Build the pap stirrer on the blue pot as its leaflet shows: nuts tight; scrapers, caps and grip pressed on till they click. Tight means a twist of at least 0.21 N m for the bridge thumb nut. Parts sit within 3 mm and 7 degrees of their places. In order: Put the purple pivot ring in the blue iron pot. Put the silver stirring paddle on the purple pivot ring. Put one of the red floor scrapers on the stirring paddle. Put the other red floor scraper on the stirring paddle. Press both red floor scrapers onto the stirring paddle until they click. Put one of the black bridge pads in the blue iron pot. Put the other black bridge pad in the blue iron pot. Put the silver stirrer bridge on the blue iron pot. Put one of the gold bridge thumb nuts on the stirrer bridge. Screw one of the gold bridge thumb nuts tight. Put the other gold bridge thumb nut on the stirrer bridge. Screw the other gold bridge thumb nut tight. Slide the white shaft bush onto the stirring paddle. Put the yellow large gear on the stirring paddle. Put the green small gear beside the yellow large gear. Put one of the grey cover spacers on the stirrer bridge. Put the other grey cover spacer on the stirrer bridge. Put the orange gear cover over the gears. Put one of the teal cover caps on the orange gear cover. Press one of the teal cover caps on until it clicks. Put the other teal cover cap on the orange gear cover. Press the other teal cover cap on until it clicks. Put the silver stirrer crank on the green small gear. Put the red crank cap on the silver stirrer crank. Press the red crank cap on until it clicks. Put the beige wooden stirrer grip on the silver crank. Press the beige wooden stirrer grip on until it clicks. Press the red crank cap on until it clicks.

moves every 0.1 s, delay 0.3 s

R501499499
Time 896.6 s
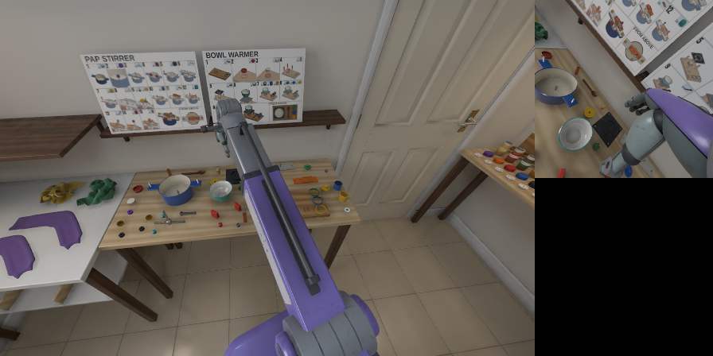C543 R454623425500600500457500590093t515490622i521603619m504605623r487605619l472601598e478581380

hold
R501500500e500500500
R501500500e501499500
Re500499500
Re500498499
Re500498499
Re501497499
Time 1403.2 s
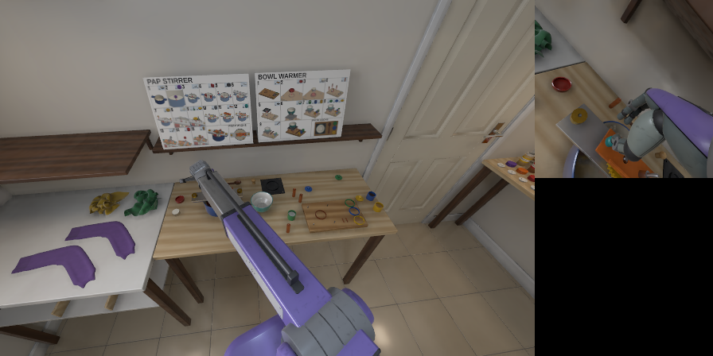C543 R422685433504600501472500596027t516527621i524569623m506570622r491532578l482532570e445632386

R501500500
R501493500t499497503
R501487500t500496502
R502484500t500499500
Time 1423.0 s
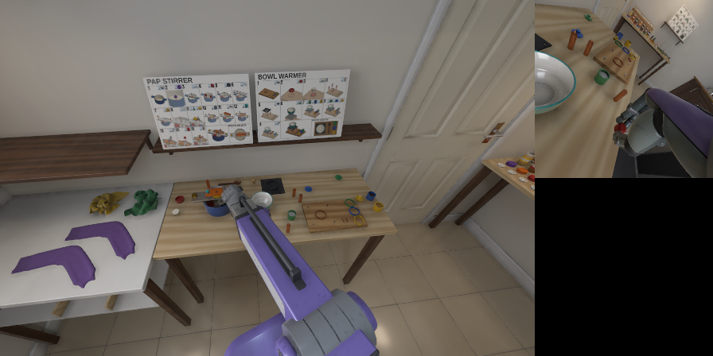C543 R492695386500600496600500503012t515533622i523560622m506560623r492529568l483531561e476640362

R466483532502479501500l501500499
R467482531502479501500
R468483530502480501500
R467483531501480501500
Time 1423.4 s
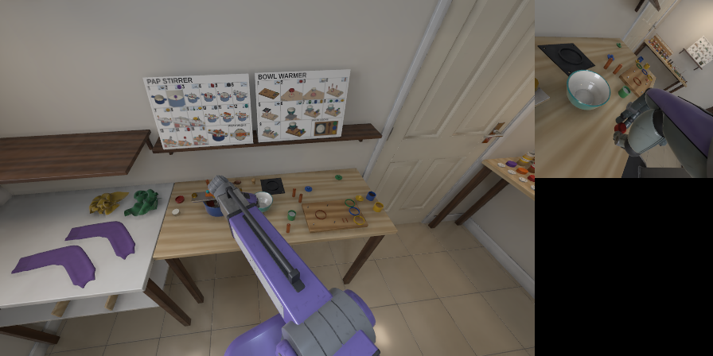C543 R477687398501600497595500530012t514533622i524559622m506560623r492529565l483531558e465634367

R467485531501479501500
R466486531502479501500
R468488529502480501500
R470489528502482502500
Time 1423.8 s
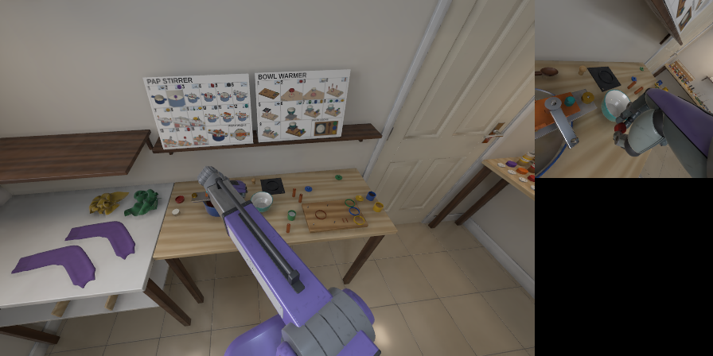C543 R464680411501600499583500556012t514533622i524559622m506560623r492529564l483531557e457628373

R477492523501485502500
R484494516501489501500
R492497508501494501500
R498498503t500507498
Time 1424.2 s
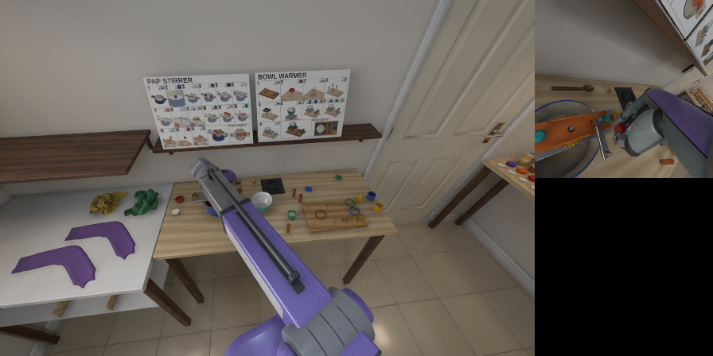C543 R450675424500600500564500577012t514533622i524559622m506560623r492529564l483531557e449624380

Rt500505498i499499500m500495498r500500499l501500502
Rr500500501l501500503
hold
Rl501500503
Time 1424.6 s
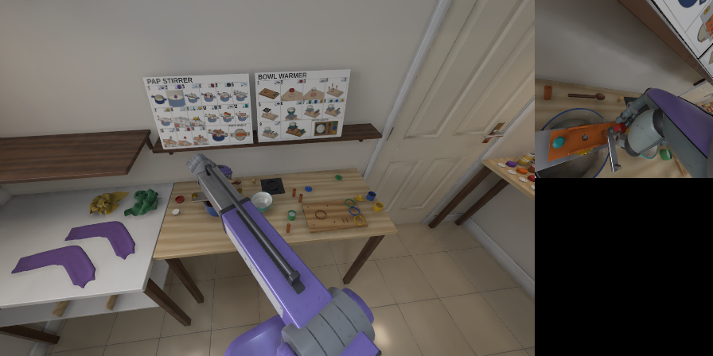C543 R445674428500600501555500583012t514533622i524559622m506560623r492529564l483531557e448623382

R501501499501500501500
R501504499503500501500
R501506499504500502500
R501506500503500502500
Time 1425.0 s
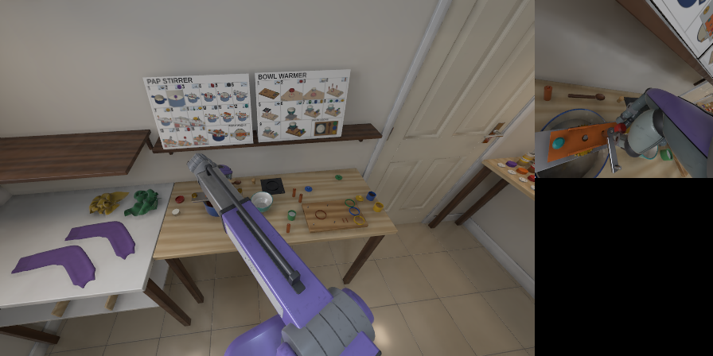C543 R445674428499600501555500583012t514533622i523560622m507560623r492529566l483531559e448623382

R502505500502500501500
Rr499500500
R501500499
hold
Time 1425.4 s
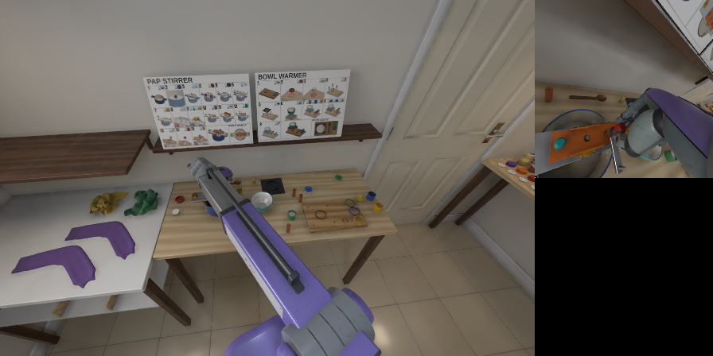C543 R445676428497600505555497583012t514533622i523560622m507560623r492529566l483531559e449626381

hold
R501499499501500501500
R501499499503500501500
R502500499503500501500
R501500499503500501500
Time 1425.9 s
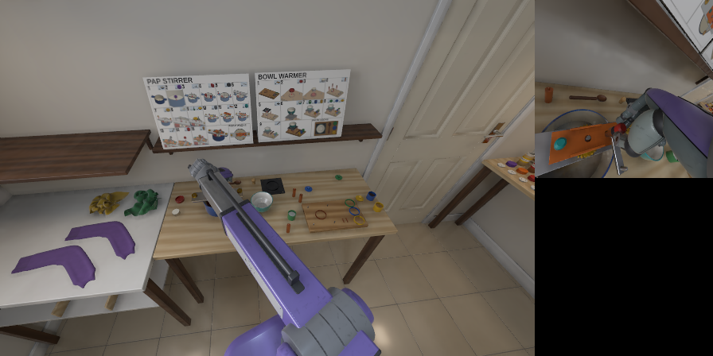C543 R445677429497600506555497583012t514533622i523560622m507560623r492529567l483531560e449627380

R501500500502500501500
R501500500
R501502500
R501503500
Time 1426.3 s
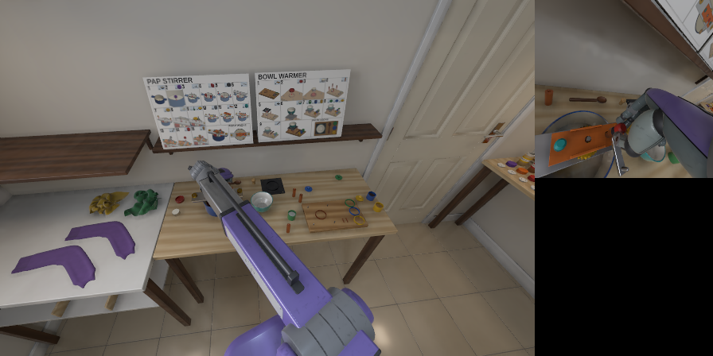C543 R445677429496599510556494583012t514533622i523560622m507560623r492529567l483531560e450628378

R501504500
R501504500
hold
hold
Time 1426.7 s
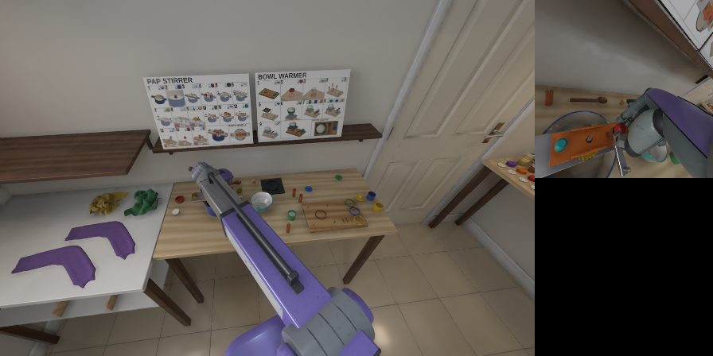C543 R445679429495599510556494583012t514533622i523560622m507560623r492529567l483531560e450629378

hold
hold
hold
Rt500504499i500499500m500496499l500500501
Rt500501500m500499500
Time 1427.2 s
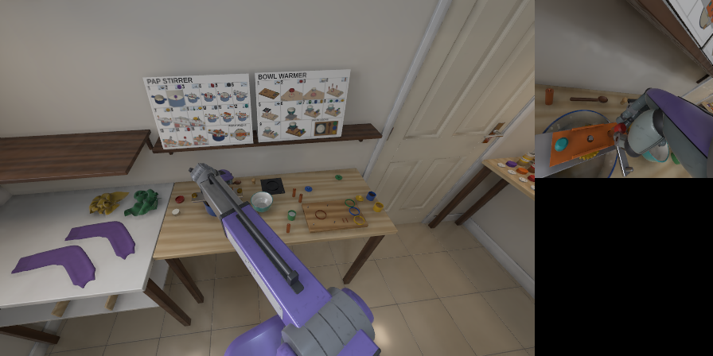C543 R445680429495599511556494583012t514533622i523560622m507560623r492529567l483531560e450630378

Rt500499500i500501500m500501500r501500500l501500500
Rr501500500l501500500
Ri500502500m500501499r499500500
Rt500499500m500501500r499500500
Rt500497500i500503500m500503500
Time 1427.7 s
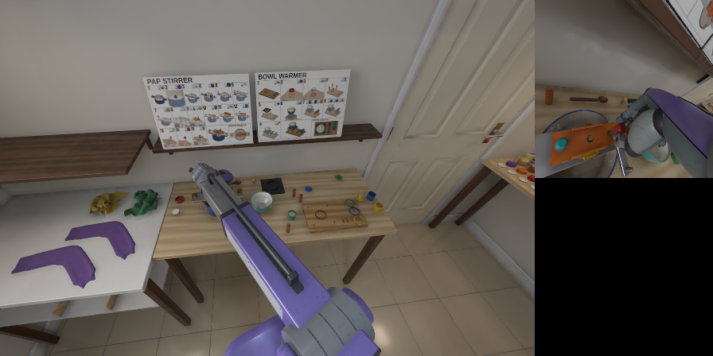C543 R445680429495599511556494583015t514531622i523560622m507561623r492529568l483531560e450630378

Rt500494500i500507500m500507500r500500503l500500502
Rm500507500r500500504l500501505
Rt501497500r500500505
Ri500502500r500501503
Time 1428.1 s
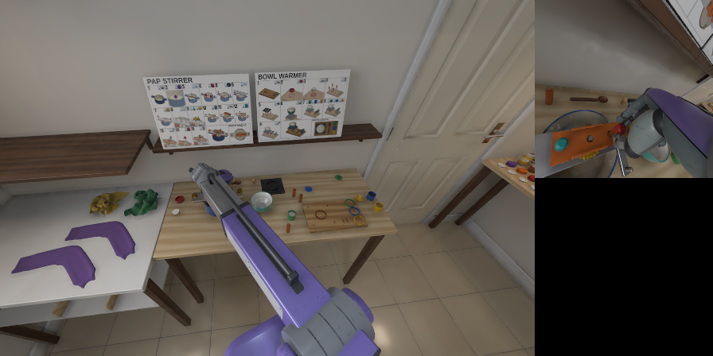C543 R445680429495599511556494583019t514529622i523563623m507563623r492529568l483530560e450630378

Rr500501503l500501502
R501497500r500501503l500501502
R502489500r500501503l500501502
R503480502498500499500r499501503l500501505
R507484507494500497500
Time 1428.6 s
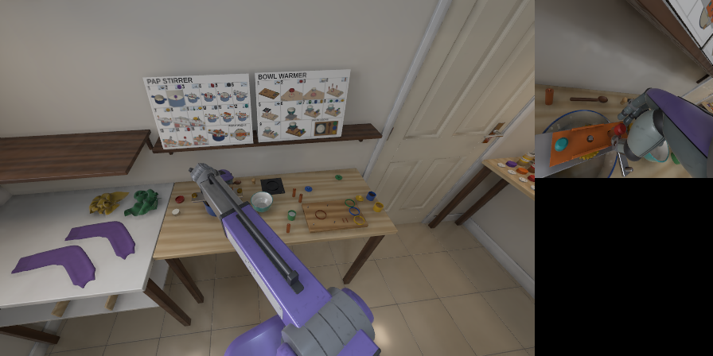C543 R445680429495599511556494583029t515525622i523569623m507569623r492530574l482531565e450630378

R510494513491500495500r500501501
R508501512492500495500
R505504507494500497500l500500501
R503504503
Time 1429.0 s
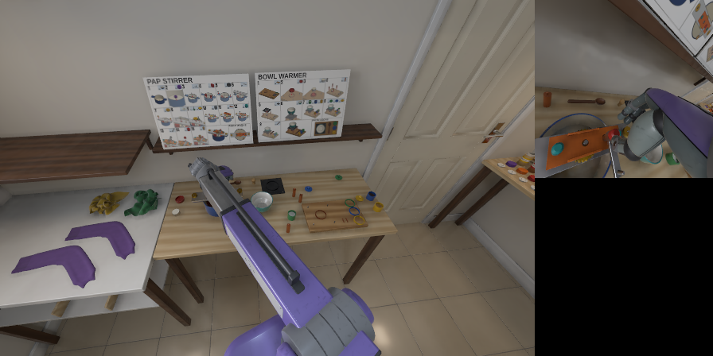C543 R446674430497600507555496583029t515525622i523569623m507569623r491531578l482533569e450625381

R503504501l500500501
R502503499
R501504499
R501505500
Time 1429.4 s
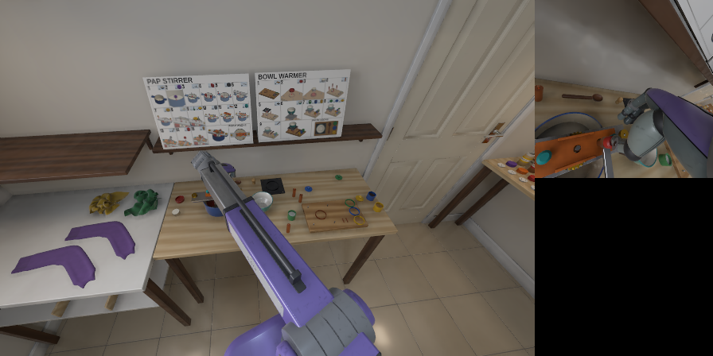C543 R448676433502600498555501583029t515525622i523569623m507570623r492532578l482533570e449624389

R501506500500500499500t498498501
R501507500
R501508499t496495502
Rt495494502
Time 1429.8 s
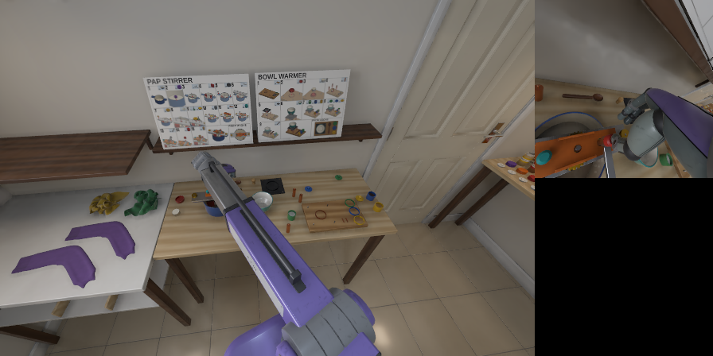C543 R448677434502600498555501583027t517528621i523569623m507570623r492532578l482532570e449625389

R502506500t495493502
R502500500t494492502
R502493499t493491503
R502488499t494492502
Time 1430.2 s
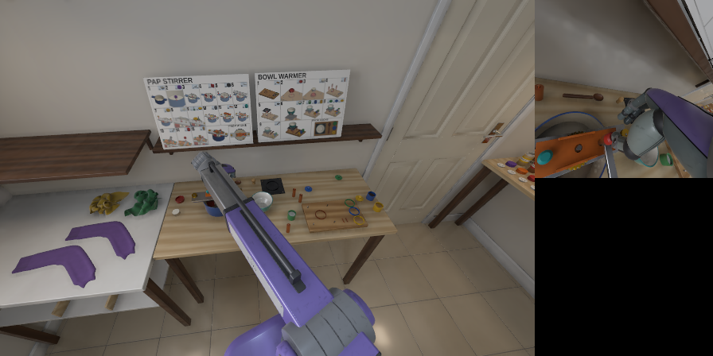C543 R448677434502600498555501583024t518530620i523569623m507570623r492532578l482532570e449625390

R501486499t499499500
R501490499t503503499
Rt504504499
hold
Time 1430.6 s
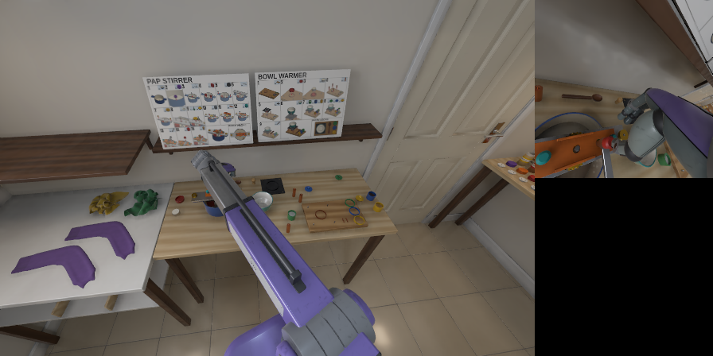C543 R448674433502600497555501583033t512521623i523569623m507570623r492532578l482532570e449623389

Rt501502500
R503499501t500499500i500503500m500502500
R508501508501496500500t500496500i500505500m500505500
R515504516501492500500
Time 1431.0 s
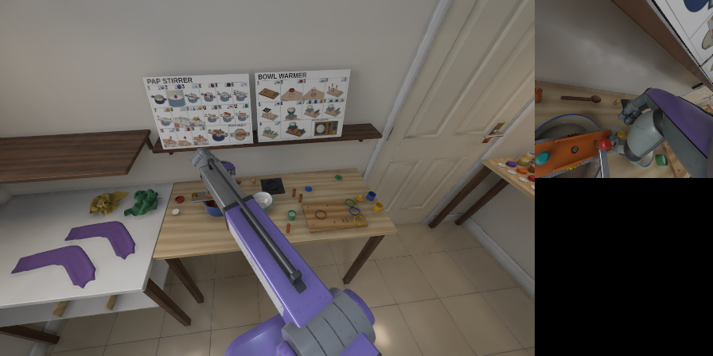C543 R448672433503600498555500583030t515524622i523569623m507570623r492532578l482532570e449621389

R522508525501487499500
R528513532501483499500
R530520535501481499500
R532525537502480499500
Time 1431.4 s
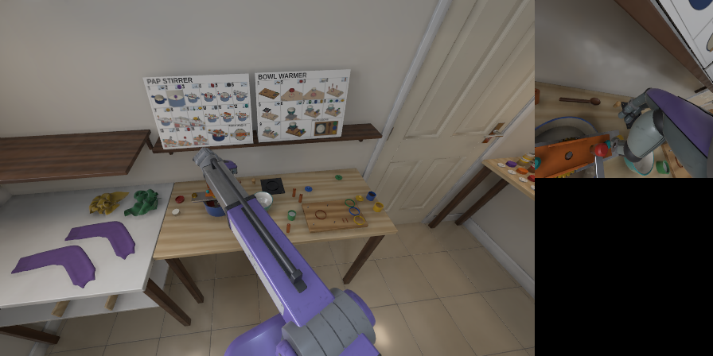C543 R451673437503600498551500586037t515522622i523573623m507574623r492532578l482532570e452622391

R532528537502480500500
R531529536502480500500
R530528534503481500500
R528526532503482500500
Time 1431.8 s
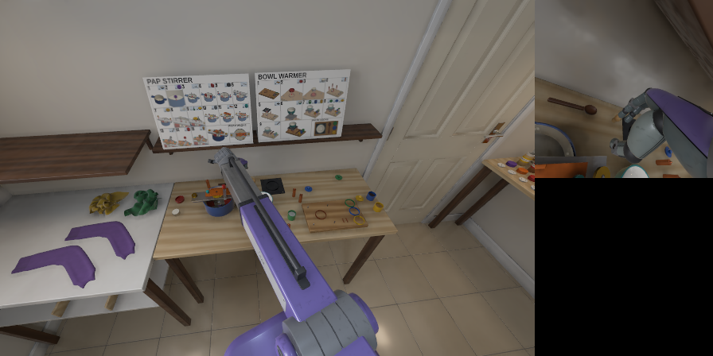C543 R463681451505600500526498596038t515521622i523574623m507574623r492532578l482532570e467630401

R524521526502486500500
R518515519502490500500
R509507509
R504502502501498501500
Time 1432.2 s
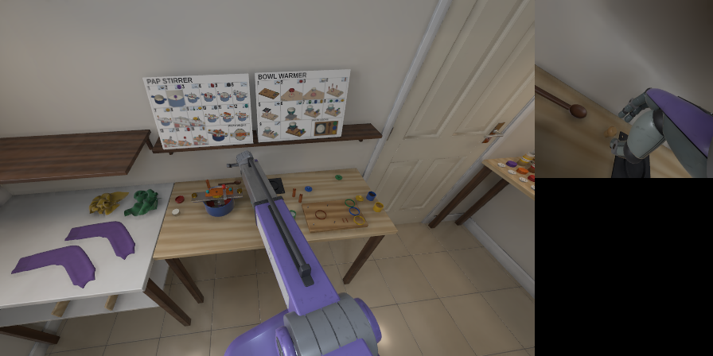C544 R475693466505600504499496600039t515521622i523574623m507574623r492532578l482532570e484641413

hold
R500499499500500500500
hold
hold
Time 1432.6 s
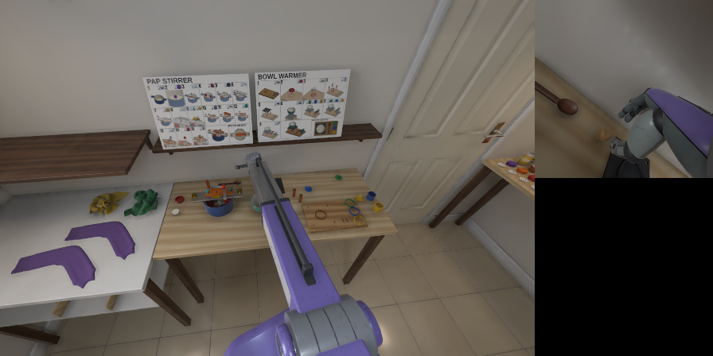C544 R479698472505600506490495599039t515521622i523574623m507574623r492532578l482532570e490645417

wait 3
R500498499
hold
hold
R501499499
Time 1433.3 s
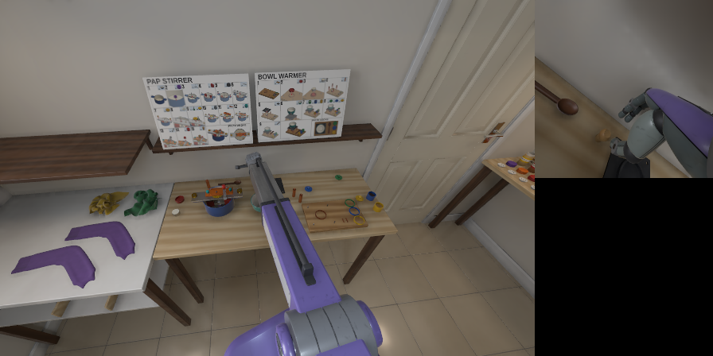C544 R479698472505600506490495599039t515521622i523574623m507574623r492532578l482532570e490645417

hold
R501505499
R500517499498500500500
R500528500497500500500
R501535500496500500500
R501532500497500500500
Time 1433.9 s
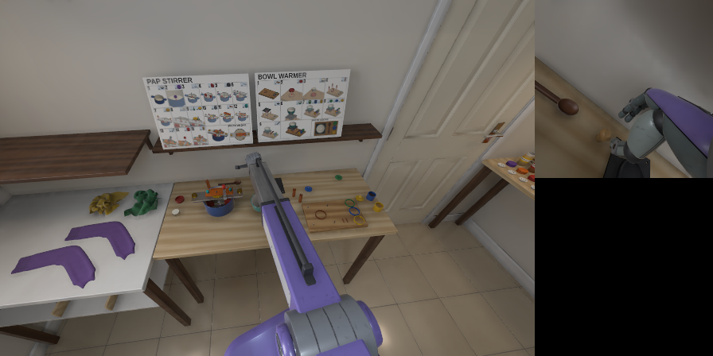C543 R479698471505600506490495599039t515521622i523574623m507574623r492532578l482532570e490645417

R500523500
R500513499
hold
hold
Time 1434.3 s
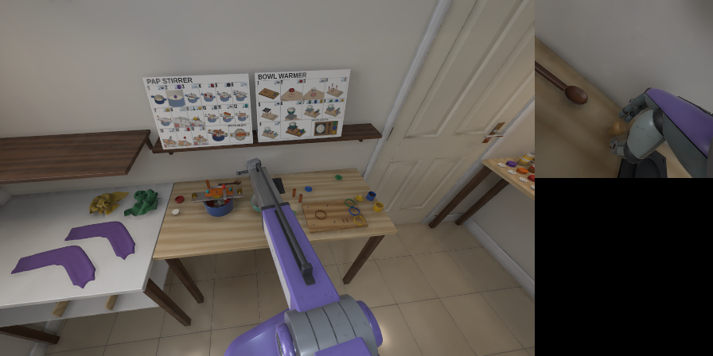C544 R479712472505600501490500599039t515521622i523574623m507574623r492532578l482532570e489656420

hold
Rt500505500i500498500m500497500
Rt500507500i500496500m500495500
hold
Rt500505500i500497500m500495500
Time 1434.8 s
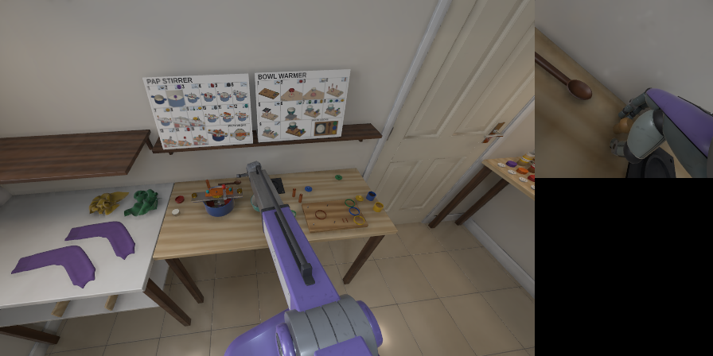C544 R479715472505600501490500599039t515521622i523574623m507574623r492532578l482532570e489659420

Rt500504500i500497500m500495500
Rt500504500i500497500m500495500
Rt500504500i500497500m500495500
Rt500505500i500496500m500495500
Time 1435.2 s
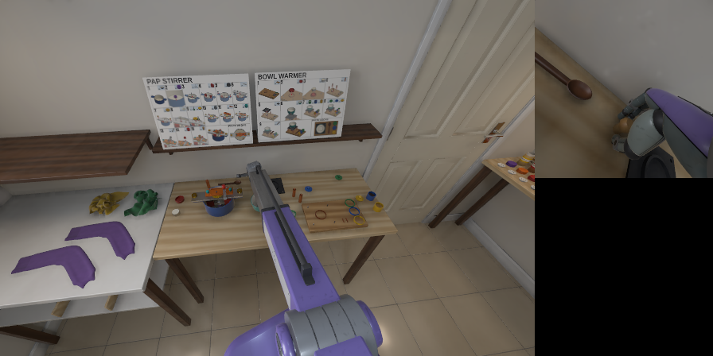C544 R479715472505600501490500599027t515528622i523570623m507569623r492532578l482532570e489659420

Rt500505500m500495500
Rt500504500i500496500m500495500
Rt500504500i500496500m500495500
Rt500499500i500497500m499500500
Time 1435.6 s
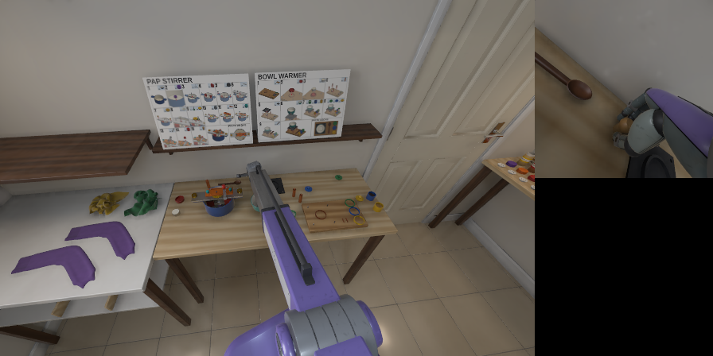C544 R479715472505600501490500599017t515533622i523566623m507563623r492532578l482532570e489659420

Rt501506498i500499500m499498499
Rt501511496i500498500m499496498r500499496l501499497
R501498500
R501495500t501508497r500499496l502499496
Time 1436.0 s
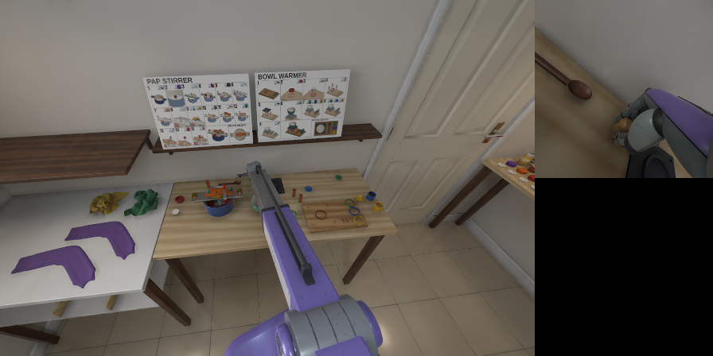C543 R479715472505600501490500599013t515534623i523563623m507559624r492532578l482532570e489659420

R501489499r500499496l502499496
R500482499r500499496
R500478499r500499496l501499496
R500479499t500506498i499497499r500499496
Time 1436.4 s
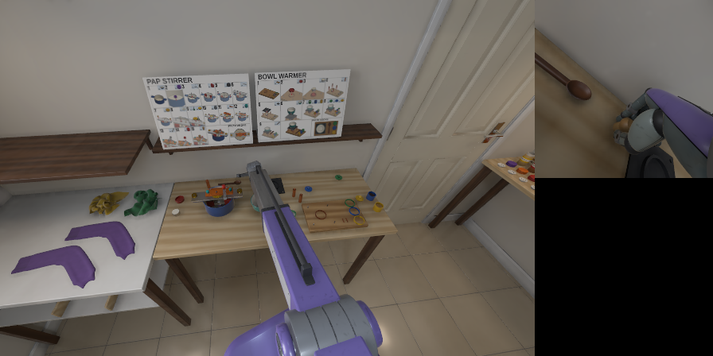C544 R479715472505600501490500599010t515536622i524563623m506559623r492531575l483531567e489658420

R501484499
Rr500499496l500501498
hold
hold
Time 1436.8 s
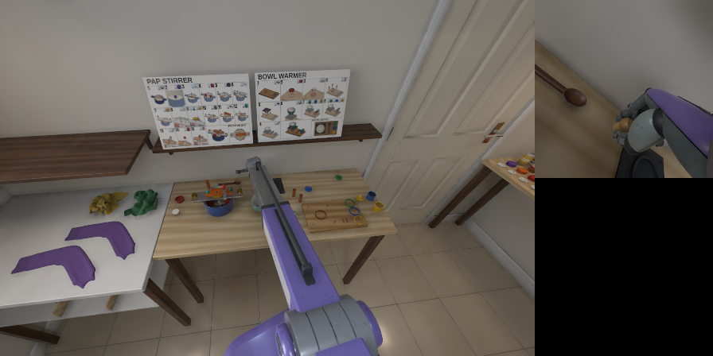C544 R479707471505600501490500599010t516536622i524563623m506559623r492529571l484530562e489652420

R500486499501500500500t499506498r500500497
R499474497503500500500
R494467486503500500500
R486467472502500499500
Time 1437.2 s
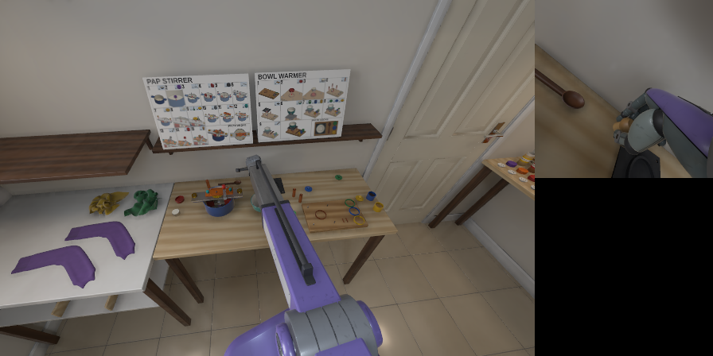C544 R479705472505600501490500599010t516536622i523563623m506559623r492529568l483531560e489650420

R480470460
R477476454499500499500t500507498r499500498l501500500
R476479452499500498500t500508497i499496499m500495498r500500497l501500499
R475480452501500498500t500509496
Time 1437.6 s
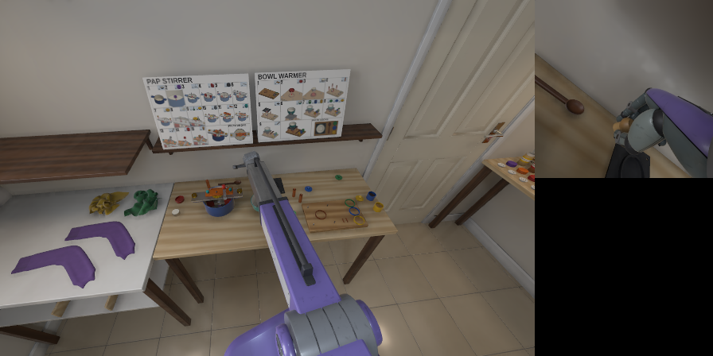C544 R476694466506600504490496599010t515536622i523563623m506559623r492529567l483531559e487641413

R475479452502500499500r500500497l500500499
R476479452502500499500t500509497m500494497
R477480451502500499500t499508497
R477481452501500499500
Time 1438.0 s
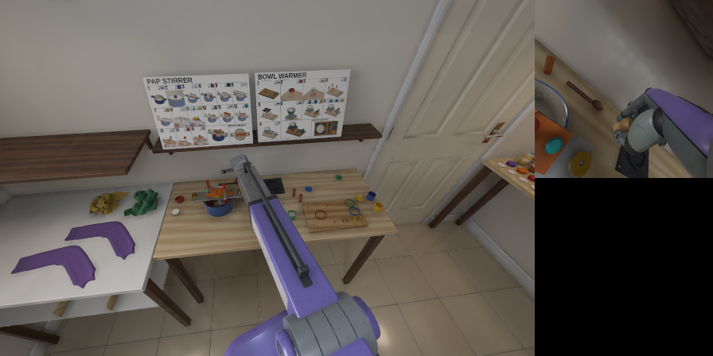C543 R466684447508600505490496599010t515536622i523563623m506559623r492529566l483531558e478633394

R477482453501500499500
R478486456501500499500
R484498468501500499500
R490507482
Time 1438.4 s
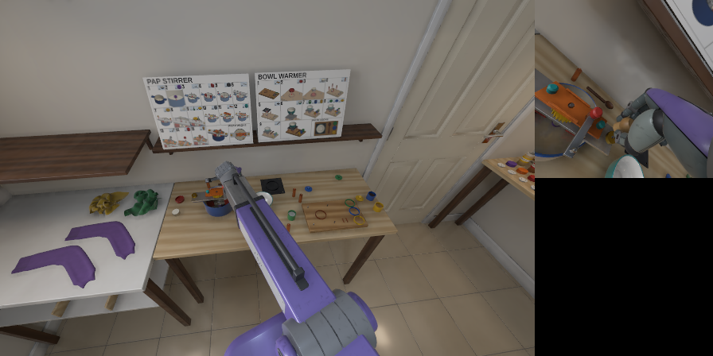C543 R456676427509599509490492599010t515536621i523563622m506559623r492529564l483531557e470626373

R496508492
hold
hold
R501499500
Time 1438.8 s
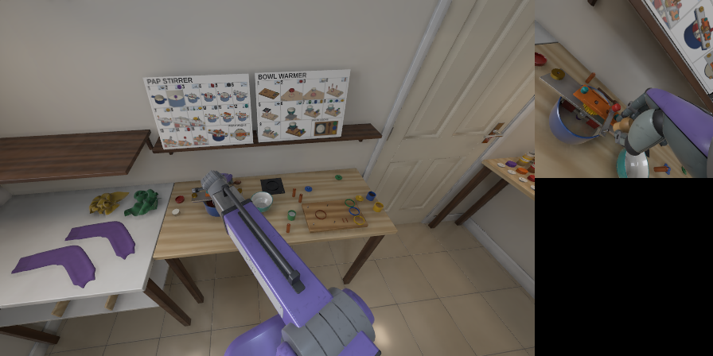C543 R449674413511599511490490599010t515536621i523563622m506559623r492529564l483531557e464625360

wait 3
R502500500
hold
hold
R501499500
